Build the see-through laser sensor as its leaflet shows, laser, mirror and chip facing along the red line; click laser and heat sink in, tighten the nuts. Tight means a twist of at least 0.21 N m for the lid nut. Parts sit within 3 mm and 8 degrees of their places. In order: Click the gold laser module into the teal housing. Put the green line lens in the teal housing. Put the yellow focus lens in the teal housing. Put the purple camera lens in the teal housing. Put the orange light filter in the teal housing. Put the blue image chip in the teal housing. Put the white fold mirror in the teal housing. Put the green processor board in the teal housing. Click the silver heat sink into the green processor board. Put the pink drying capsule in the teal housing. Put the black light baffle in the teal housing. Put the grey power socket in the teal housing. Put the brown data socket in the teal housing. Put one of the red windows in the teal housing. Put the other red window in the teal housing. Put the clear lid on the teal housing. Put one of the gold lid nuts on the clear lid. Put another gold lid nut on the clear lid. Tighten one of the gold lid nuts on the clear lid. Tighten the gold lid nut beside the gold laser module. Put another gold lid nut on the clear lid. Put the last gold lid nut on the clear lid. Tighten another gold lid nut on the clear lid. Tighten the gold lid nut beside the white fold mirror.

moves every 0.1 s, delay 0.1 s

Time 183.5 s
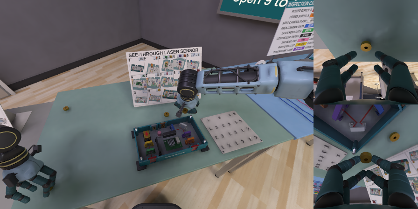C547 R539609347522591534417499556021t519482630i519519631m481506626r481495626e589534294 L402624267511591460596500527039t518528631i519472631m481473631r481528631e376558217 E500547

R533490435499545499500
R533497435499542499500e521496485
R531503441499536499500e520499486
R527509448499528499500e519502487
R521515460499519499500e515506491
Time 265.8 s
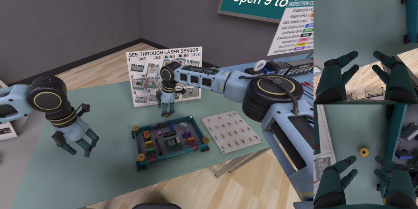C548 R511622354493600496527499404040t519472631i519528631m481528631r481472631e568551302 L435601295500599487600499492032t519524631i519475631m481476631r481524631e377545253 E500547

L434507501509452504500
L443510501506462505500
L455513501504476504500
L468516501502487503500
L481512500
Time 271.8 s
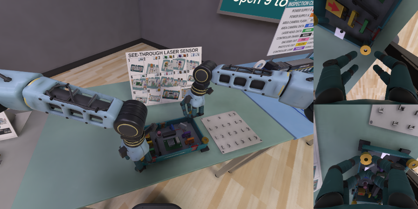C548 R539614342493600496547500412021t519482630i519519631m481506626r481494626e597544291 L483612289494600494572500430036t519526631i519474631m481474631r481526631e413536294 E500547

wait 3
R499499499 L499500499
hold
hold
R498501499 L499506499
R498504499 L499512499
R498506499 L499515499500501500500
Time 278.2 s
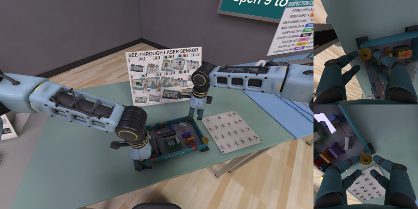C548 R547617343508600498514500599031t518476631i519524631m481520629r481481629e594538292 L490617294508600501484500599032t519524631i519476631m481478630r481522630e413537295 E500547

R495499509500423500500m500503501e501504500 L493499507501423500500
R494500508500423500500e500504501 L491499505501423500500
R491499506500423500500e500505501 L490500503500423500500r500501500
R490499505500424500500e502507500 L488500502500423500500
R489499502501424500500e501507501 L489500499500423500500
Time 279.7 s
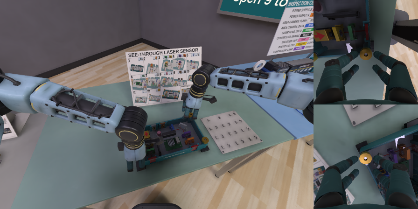C548 R538617344492600500499500400033t518475631i519525631m481524631r481476631e597545292 L481617291492600498528500404033t519525631i519476631m481475631r481525631e414538295 E500547

R501499495500471500500 L502500495500471500500
hold
hold
hold
hold
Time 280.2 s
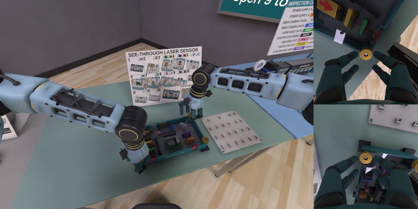C548 R539617342492600496544500410033t518475631i519525631m481524631r481476631e597545292 L482617290494600494569500427033t519525631i519476631m481475631r481525631e413538295 E500547

R500501498500496500500t500505500i500495500m500495500r500506500 L500500498500494500500t500496500i500506499m500504500r500495500
R501502498500492500500 L501501497500488500500
R501502498500492500500t500505500m500495500 L501501497500489500500t500496500i500505500m500504500r500495500
Rt500502499i500497499m500497499r500504499 L501500498500493500500t500499500i500501500m500501500r500498500
Rt500507497i500489496m500489496r500511496 Lt500495498i500509497m500508498r500491497
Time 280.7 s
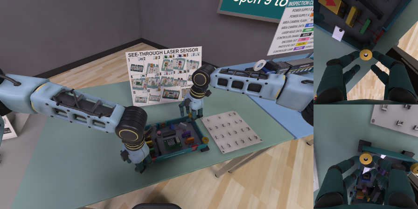C548 R539617342493600496550500414025t518480631i519521631m481520631r481481631e597546292 L483617289494600493576500434025t519521631i519480631m481479631r481520631e413538295 E500547

R500500499500503500500t500512496i500481493m500482493r500518493 L500500500500503500500t500489496i500518493m500516494r500483493
R499500502500524500500t500514495i500478491m500481492r500519491 L498500502500524500500t500486495i500523490m500520492r500480491
R498500506500548500500r500513494e498497500 L496500505500548500500r500486494e500500501
R498500509500567500500t500515495i500478491m500491496r500509496e498495501 L495499508500567500500t500486496i500523491r500492497e500498500
R500499510500574500500e497494501 L496499509500575500500m500508497e500497500
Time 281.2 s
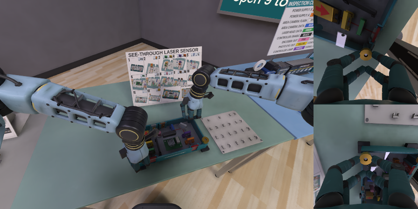C548 R539618343492600497532500405021t518481630i519519630m481506626r481495626e597546292 L482618290493600495561500421021t519519630i519481630m481493626r481505625e414539295 E500547

R503499510500577500500e498494501 L499499510500577500500t500486495e500497500
R504499509500577500500e498495501 L501500510500577500500e500499500
R507500507500578500500e497495501 L504500509500577500500e500498500
R508500505500577500500e497495501 L506500508500577500500e500499500
R509499503500577500500e497494501 L508500507500577500500e500499500
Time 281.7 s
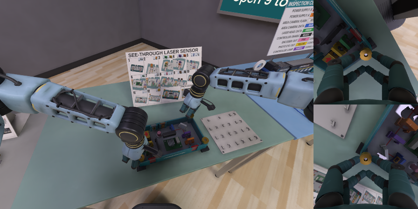C548 R540618347494600506432500427021t518482630i519519630m481506626r481495627e596544292 L482618294492600503459500409021t519519630i519482631m481493627r481505626e414538295 E500547

R510500501500577500500e497494502 L509499505500577500500e499498499
R511500498500578500500e496495502 L510500503500578500500e499500500
R510500496500578500500e496495502 L511500500500578500500e499500500
R509499494500578500500e496496502 L511500498500577500500e499501500
R508500492500578500500e495496502 L510500496500577500500e499502500
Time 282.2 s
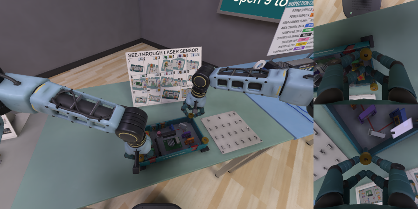C548 R545618348503600508407500538021t518481630i519519630m481506626r481495627e595541292 L486618297500600508400500506021t519519630i519482631m481493627r481505626e414537295 E500547

R506499490500578500500e496497502 L509499493500577499500e498502499
R504499488500577500500e496497502 L508499491500578499500e498501499
R502500488500577500500e496498502 L506500490500577499500
R499500487500577500500e496498502 L504500489500577500500
R497499487500578500500e496497502 L501500488501577500500
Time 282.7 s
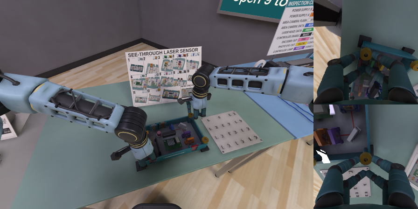C548 R547618345508600502480500598021t518482630i519519630m481506626r481495627e594539292 L489618295507600504450500586021t519519630i519482631m481493627r481505626e413537295 E500547

R494499488499578500500e496498502 L499500488500578500500
R492500490499578500500e496498502 L496500488500578500500
R490500491499577500500e496498502 L494500489500578500500
R489500493500577500500e498499501 L492500491500577499500
R489500495500573500500t501511496i499483494m500493497r500507497e498496500 L491500493500573499500t500490497i500518493m500506497r500494497
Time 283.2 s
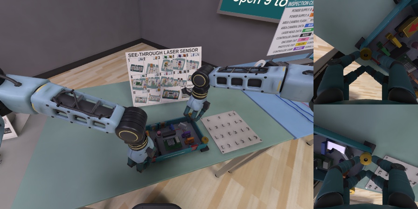C547 R545618340504600493585500553021t518482630i519519630m481506626r481495627e593538293 L489618290506600495563500578021t519519630i519482631m481493627r481505626e413539295 E500547

R491499497500553500500t500504499i500494498m500498499r500502499e498499501 L493499495500553500500t500496499i500506498m500502499r500498499
R495498499500526500500t500499500i500501500m500501500r500499500e498499501 L496498497500526500500t500501500i500499500m500499500r500501500
R501498500500487500500t500497500i500503500m500503500r500497500e499502501 L501498500500487500500t500503500i500497500m500497500r500503500
R506498501500455500500t500495500i500504500m500505500r500495500 L505498503500455500500t500505500i500495500m500495500r500505500
R509499502500434500500t500494500i500505500m500511502r500488502e500504501 L507499505500435500500m500496500
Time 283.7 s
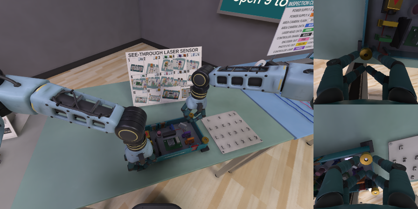C548 R543618340501600492599500511026t518480631i519522631m481509627r481492627e593537292 L487617289504600492590500543026t519522631i519479631m481491627r481507626e413539295 E500547

R510499504500426500500t500497500m500512503r500487503e500504501 L507499507500426500500t500501500m500492502r500509502
R508499506500424500500i500501500m500511503r500488503e500503501 L506500509500424500500m500491503r500511503
R507499508500424500500t501500500i500499500m500507502e500504501 L504500510500423500500m500490503r500511503
R504500509500424500500m500505501r500495501e500504501 L501500510500423500500t500500501r500508503
R503500510500423500500m500503501e501504500 L498500510500423500500m500495502r500505502
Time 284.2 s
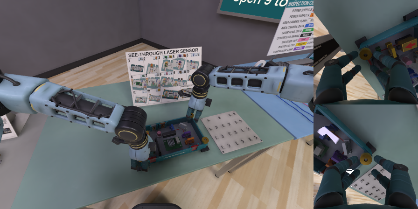C548 R547618342508600496541500591034t518475631i519526631m481522630r481478630e594538292 L490618292508600499509500600032t519524631i519476631m481480630r481520629e413538295 E500547

R500499510500423500500e501504500 L496499509500423500500m500497501r500503501
R497499509501423500500e501503500 L494499508501423500500m500498501
R495499509501423500500 L492499507501423500500
R493500508501423500500 L490500505501423500500m500499500
R491500506500423500500 L489500503500423500500r500501500
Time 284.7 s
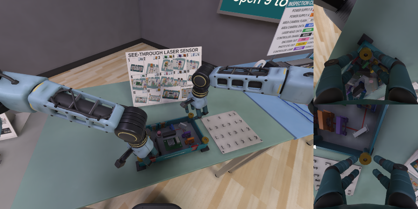C548 R547617346507600505447500585033t519475631i519525631m481524631r481476631e595540292 L488617296505600507422500563032t519524632i519476631m481476631r481524631e414536295 E500547

R489499504500423500500e500505501 L489500501500424500500e501500501
R489499501500424500500e500504500 L489500498500424500500e501499501
R489499499501424500500e501504500 L489500496500424500500e501498500
R489500496501423500500e501505500 L490499493500423500500
R490499495501423500500 L491499491500423500500
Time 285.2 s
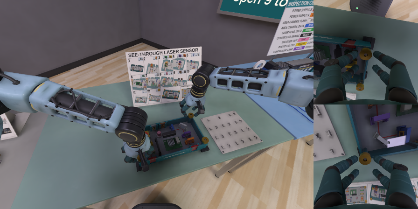C548 R542618348498600508402500482033t519475631i519525631m481525631r481476631e596542292 L483618297496600507413500451032t519524632i519476631m481476631r481525631e414537295 E500547

R491499493500423500500 L493499490500423500500
R492499491500423500500e501507501 L495500489500423500500e500501500
R494500489500423500500e500506501 L498500488500423500500
R496499488501423500500e500506501 L500500488500423500500
R499500487500423500500e501506500 L503500488500423500500
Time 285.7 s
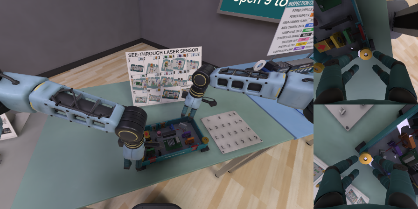C548 R539618345492600502471500404033t519475631i519525631m481525631r481476631e596544292 L481617293492600500504500400032t519524632i519476631m481476631r481525631e414537295 E500547

R501499488500427501500e499504501 L504500489500427501500
R501500491500448500500e499503501 L504499492500448501500
R501500495500471500500 L502500496500471500500
L501499498
hold
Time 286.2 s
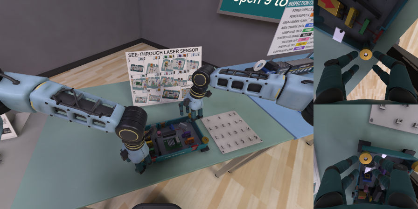C548 R539618342493600496547500412033t519475631i519525631m481525631r481476631e597546292 L482617289494600494573500432032t519524632i519476631m481476631r481525631e414537295 E500547

hold
hold
R500500499500495500500t500504500i500496500m500495500r500504500 L500501498500496500500t500494499i500505500m500505500r500496500
R501500498500490500500 L501501498500492500500
Rt500504500i500496500 L501501498500492500500t500496500i500505500r500496500
Rt500499500i500499500m500499500r500500501 Lt500499500i500501500m500501500r500499500
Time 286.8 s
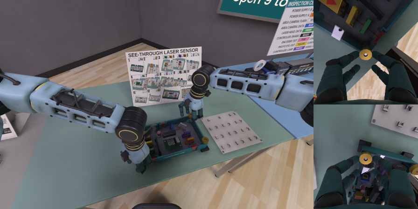C548 R539618342493600495554500416027t519479631i519522631m481521631r481479630e597546292 L483618289495600493577500437025t519520631i519479631m481479631r481522631e414537295 E500547

R500500499500498500500t500504499i500494498m500494498r500506498 Lt500494498i500509497m500508497r500492498
R499500500500503500500t500510497i500485495m500485495r500514495 L499500499500503500500t500488495i500518493m500516493r500484494
R498500502500524500500t500515495i500478491m500478491r500522491 L497500502500524500500t500485494i500523490m500520491r500480492
R497499506501548500500r500517493e499496500 L495500505500547500500i500522491m500514494r500486494
R498499509501566500500t500514495i500477491r500511496e499494500 L494500508501566500500t500485495i500523491m500508497r500492497
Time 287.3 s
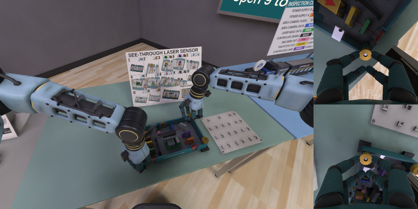C548 R539618342493600496545500411021t519481630i519519630m481506626r481493626e597547292 L482618289494600494571500429021t519518630i519481630m481494625r481507626e414538295 E500547

R499499510500574500500m500492496r500508497e498495501 L495500509501574500500
R502499510500577500500e498496501 L498500510501577500500
R504499510500578500500i500478491e497494501 L501500511500577500500
R506499508500577500500e497494501 L503500510500577500500
R508499506500577500500e497494501 L505500509500577500500
